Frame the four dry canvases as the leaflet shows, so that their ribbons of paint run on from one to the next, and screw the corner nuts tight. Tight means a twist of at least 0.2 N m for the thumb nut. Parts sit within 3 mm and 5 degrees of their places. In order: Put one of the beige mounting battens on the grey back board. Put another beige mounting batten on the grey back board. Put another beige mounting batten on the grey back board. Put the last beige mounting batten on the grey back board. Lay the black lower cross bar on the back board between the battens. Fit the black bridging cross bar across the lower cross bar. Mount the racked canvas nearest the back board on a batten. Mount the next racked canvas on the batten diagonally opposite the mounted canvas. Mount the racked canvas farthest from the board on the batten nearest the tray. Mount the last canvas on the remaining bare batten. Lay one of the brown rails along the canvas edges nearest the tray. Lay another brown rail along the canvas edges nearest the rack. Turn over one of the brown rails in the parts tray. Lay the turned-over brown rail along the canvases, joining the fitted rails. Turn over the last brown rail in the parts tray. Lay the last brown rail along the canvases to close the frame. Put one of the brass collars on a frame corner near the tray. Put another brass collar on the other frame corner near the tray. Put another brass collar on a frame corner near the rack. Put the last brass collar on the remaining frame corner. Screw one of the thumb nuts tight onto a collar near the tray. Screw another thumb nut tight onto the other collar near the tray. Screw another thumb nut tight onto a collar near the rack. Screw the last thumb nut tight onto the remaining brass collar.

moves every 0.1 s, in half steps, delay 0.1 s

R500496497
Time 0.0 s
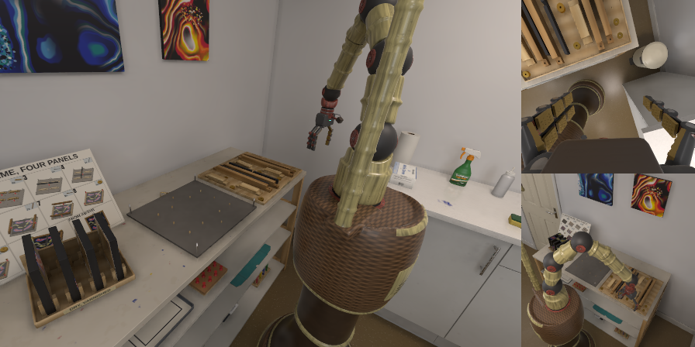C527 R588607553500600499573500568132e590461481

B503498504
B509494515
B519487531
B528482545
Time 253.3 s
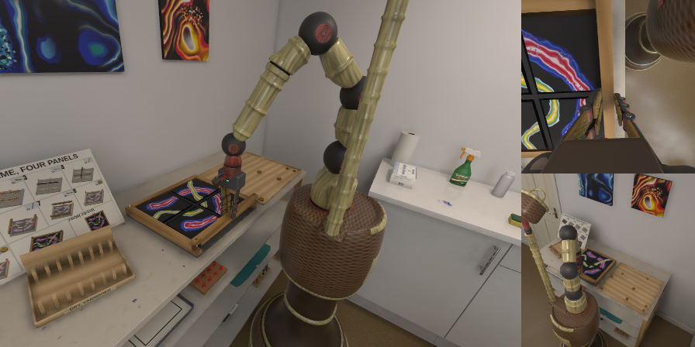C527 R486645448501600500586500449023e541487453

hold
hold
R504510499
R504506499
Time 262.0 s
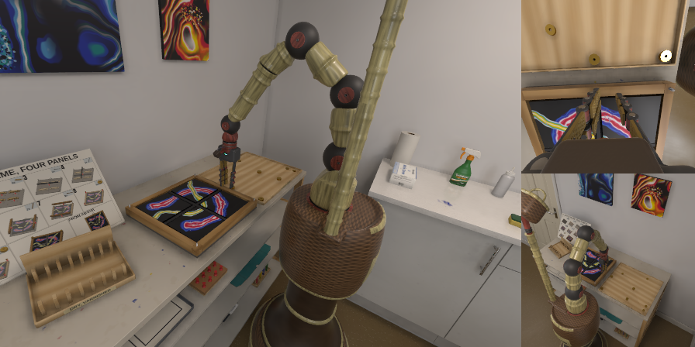C527 R476644509501600498586498449032e534492483

R485496612
R485496612
R484498611
R485498608
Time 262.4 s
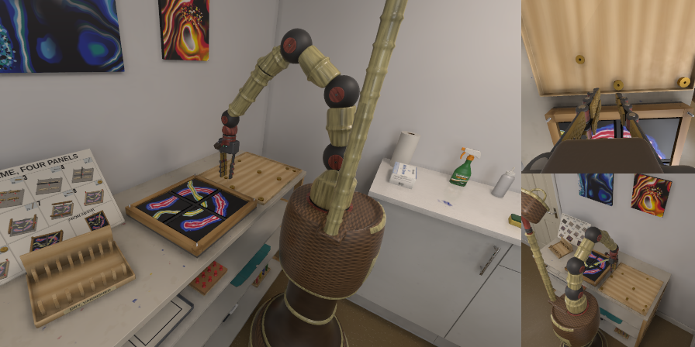C527 R473644531500600498586499449032e531497494

R485500598
R492508572
R495514544
R499512517
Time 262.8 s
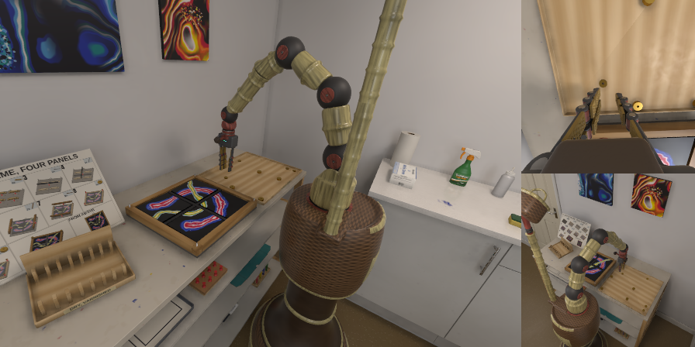C527 R470644547500600498586499449032e529501501

hold
hold
hold
hold
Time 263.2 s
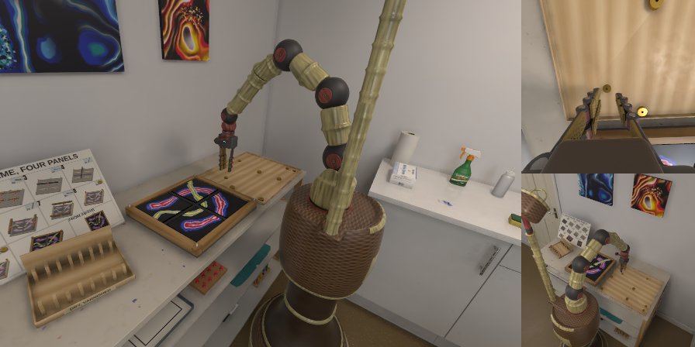C527 R470646550499600499586500449032e528503503

hold
R502514503
R502532506
R502548506
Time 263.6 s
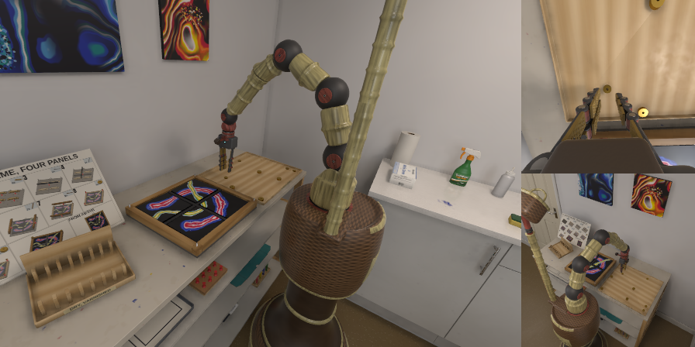C527 R470648550500600499586500449032e528503503

R500548507502502499500
R502540503
R503528501
R503512498
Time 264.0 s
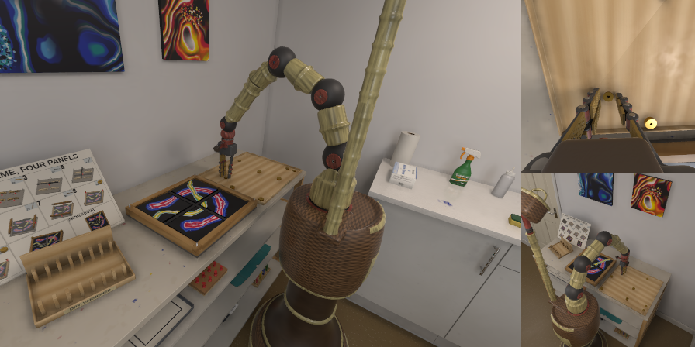C527 R470658551501600499585499448032e524509507

hold
hold
R502498499500500500479
hold
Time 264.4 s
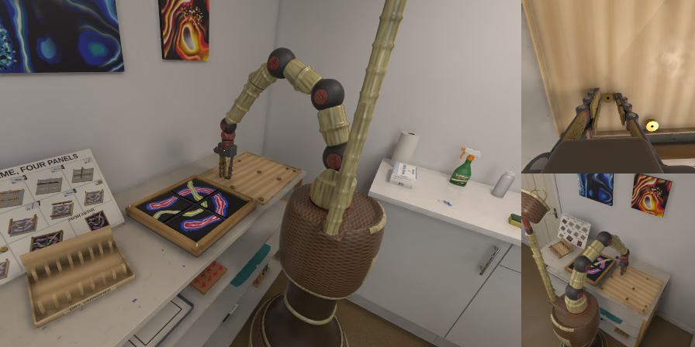C527 R470659551500600500585499448031e523510507

hold
hold
hold
hold
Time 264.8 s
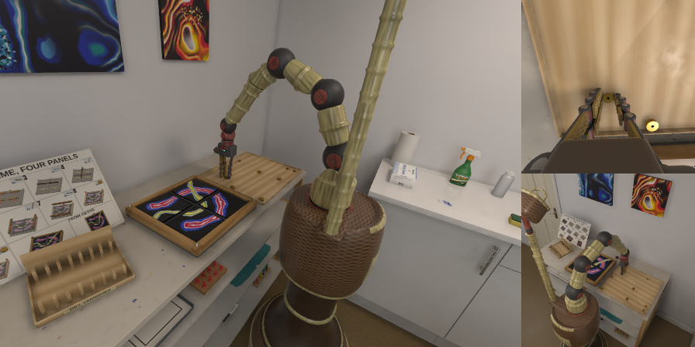C527 R470659551501600500585499448022e523510507

hold
hold
hold
hold
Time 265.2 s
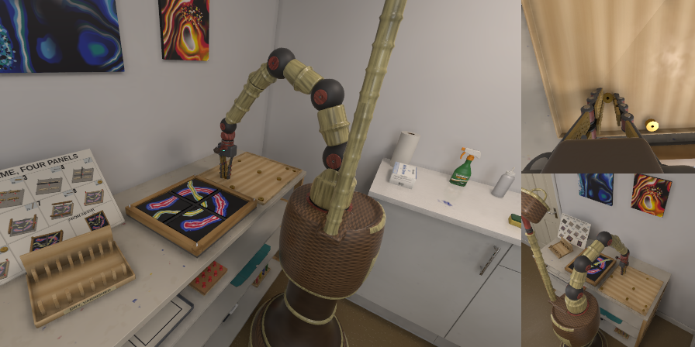C527 R470659551500600500585499448019e523510507

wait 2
R502474499
R501448497
R491418494
R480412487
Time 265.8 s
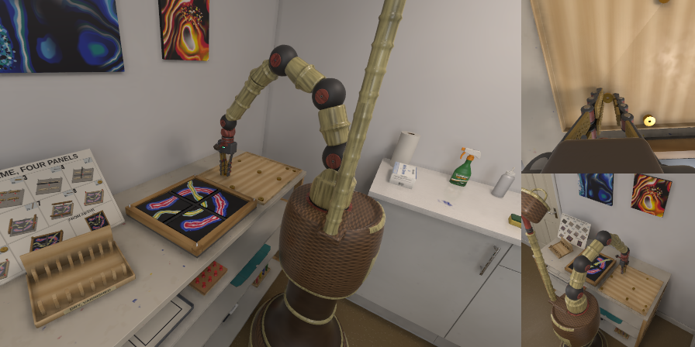C527 R470651551500600500585500448019e526505504

R446434476
R417468464
R401494455
R397496455
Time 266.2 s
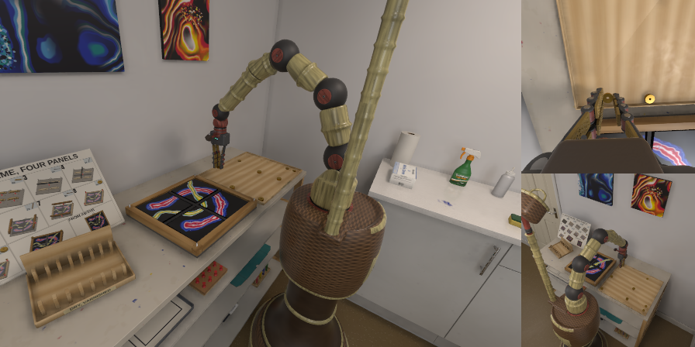C527 R458642546501600500585499448019e524504500

R404494455
R412492457
R432494465
R454496477
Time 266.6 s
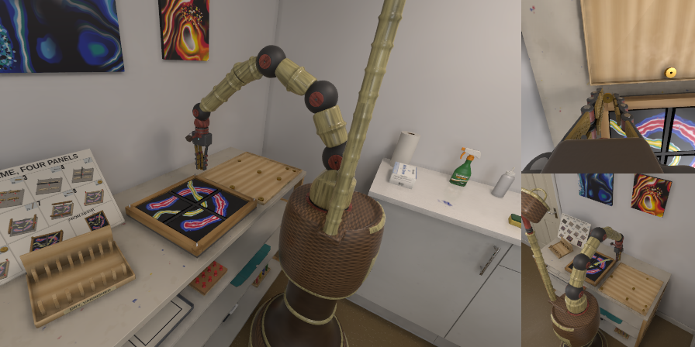C527 R437642537501600500585499448019e512510496

R477496491
R493496497
hold
hold
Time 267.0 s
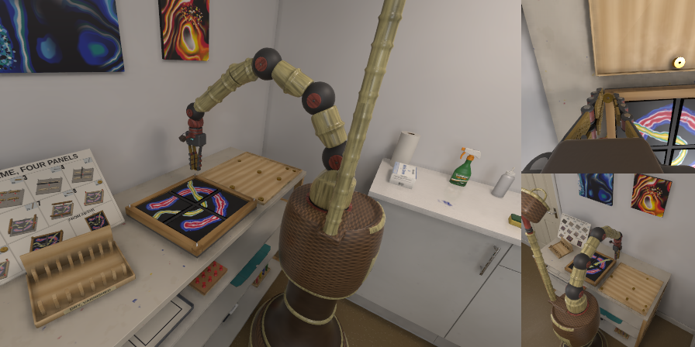C527 R434642535501600500585499448019e510511495

hold
R498502489
R496506479500498500500
R497512481
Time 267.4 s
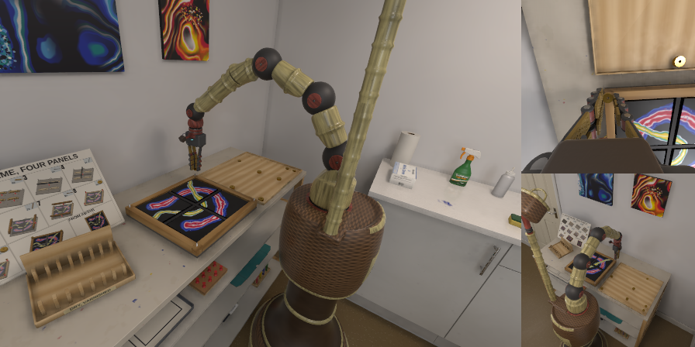C527 R433642534500600500585499448019e510512495

R499512491
R503512501
R504510502
R504506499
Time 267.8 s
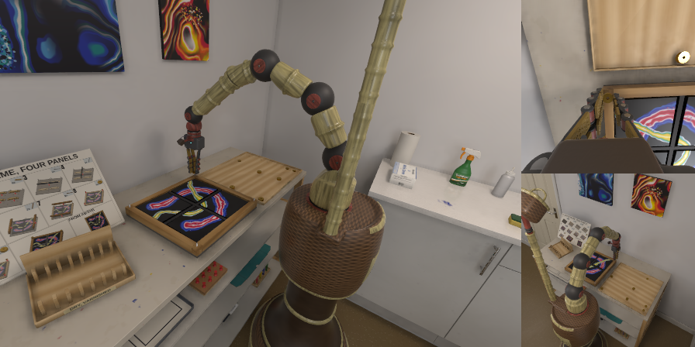C527 R432645532501600500586499449019e508513494

R503502498
R502500499
hold
R504500502
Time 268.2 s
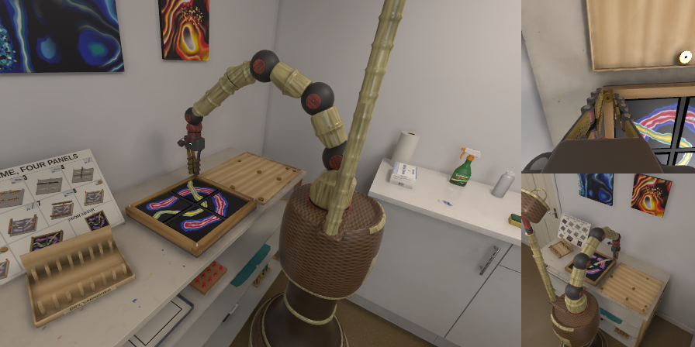C527 R432646532501600500586499449019e508514494

Re483504511
R504500502
hold
R504500499
